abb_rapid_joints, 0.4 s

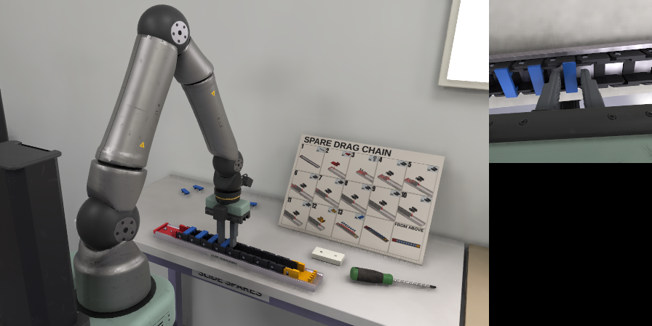R joints 10 18 -1 137 1 25 -11, 375 -69 46, 0 0 -100, -3 -100 0, 26. Torso joints 531. Base. Camera -469 -567 603, 83 45 -32, 48 -88 2
MoveAbsJ [10.3,18.4,-1.5,136.7,1.1,24.8,-10.8], vmax, fine, tool0;
g_MoveTo 25.8;
Set_torso [530.8];
Set_base [0.0,0.0,0.0];

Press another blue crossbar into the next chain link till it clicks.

MoveAbsJ [9.7,17.2,-1.5,136.2,1.0,26.5,-10.1], vmax, fine, tool0;
g_MoveTo 25.9;
Set_base [0.0,0.2,0.0];
